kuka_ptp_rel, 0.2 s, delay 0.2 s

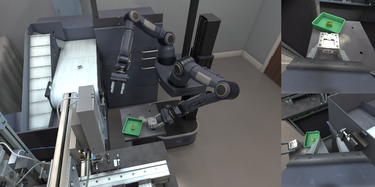R joints -18 59 18 93 114 4 20, 514 201 863, 33 73 -60, 91 -41 0, 58. L joints 107 62 29 132 -62 -37 132, 291 373 687, 83 -3 -56, -4 -100 0, 60. Torso joints 453. Camera 527 1110 1660, -14 -73 -67, -98 20 -1

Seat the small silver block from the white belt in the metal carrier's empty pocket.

R: PTP_REL {A1 7.79, A2 -2.26, A3 6.77, A4 0.34, A5 0.49, A6 -4.88, A7 -2.63}
L: PTP_REL {A1 0.01, A2 0.01, A3 0.02, A4 -0.05, A5 -0.04, A6 0.04, A7 0.06}
L: GRIP(49.8)
